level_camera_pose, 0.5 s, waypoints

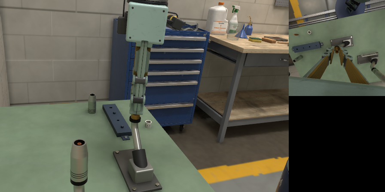R 11 280 610, 0 100 -1, 4 0 -100, 23. Camera 461, 4 39 92, 99 -11 0
R503570403500600499504500400023

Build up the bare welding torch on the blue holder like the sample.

R503570403500600500575499433023
